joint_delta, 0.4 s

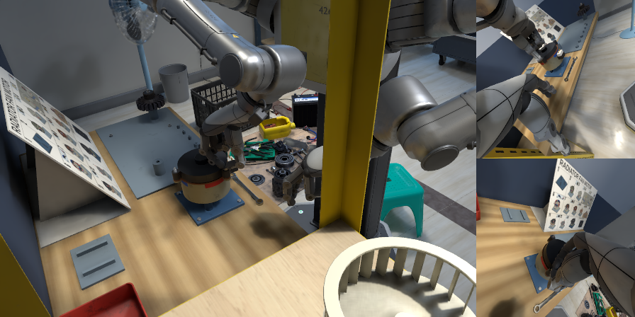R joints 111 13 -95 80 -84 102 -30, 515 87 109, -1 0 -100, 41 -91 0, 0, tips 18 40 123, 20 61 124, 7 49 68, -11 46 60. L joints 103 96 -126 127 -71 22 153, 429 266 67, 0 0 -100, -56 83 0, 104, tips 9 10 133, 26 -112 134, 7 -112 135, -11 -43 71. Torso joints 662. Base. Camera 901 583 553, -53 -63 -56, -72 69 -8

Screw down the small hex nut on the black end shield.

R500500500500500500500507t499494500i499506500m500498509r500497508 L500500500500500500500499t500500501i500500500m500499500r500500500 B500500500
